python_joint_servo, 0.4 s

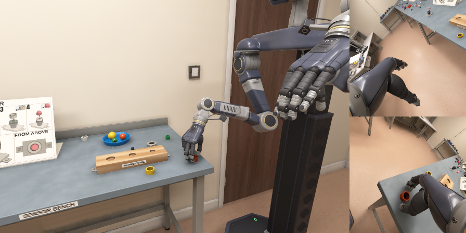R joints -88 27 96 110 -1 -79 -48, 426 -86 20, 0 0 -100, 85 53 0, 47, tips 15 16 124, 24 77 125, 6 77 125, -10 41 66, -21 39 60. L joints 69 72 -35 116 71 -115 23, 395 337 333, 0 0 -100, -100 0 0, 96, tips 15 12 123, 21 -106 124, 4 -106 125, -13 -107 122, -28 -104 102. Torso joints 631. Base. Camera 780 612 439, -34 -90 -29, -93 36 -2
right.servo_j([-1.541, 0.474, 1.681, 1.912, -0.011, -1.381, -0.832])
right.gripper.move(0.047)
right.move_thumb(0.015, 0.016, 0.124)
right.move_index(0.024, 0.077, 0.125)
right.move_middle(0.006, 0.077, 0.125)
right.move_ring(-0.010, 0.041, 0.066)
right.move_little(-0.021, 0.039, 0.060)
left.servo_j([1.203, 1.251, -0.603, 2.031, 1.236, -2.012, 0.410])
left.gripper.move(0.096)
left.move_thumb(0.015, 0.012, 0.123)
left.move_index(0.021, -0.106, 0.124)
left.move_middle(0.004, -0.106, 0.125)
left.move_ring(-0.013, -0.107, 0.122)
left.move_little(-0.028, -0.104, 0.102)
torso.move(0.631)
base.move(0.000, 0.000, 0.000)

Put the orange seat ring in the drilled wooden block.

right.servo_j([-1.540, 0.472, 1.682, 1.910, -0.008, -1.380, -0.833])
right.gripper.move(0.037)
right.move_thumb(0.015, 0.021, 0.124)
right.move_index(0.024, 0.072, 0.125)
right.move_middle(0.006, 0.072, 0.125)
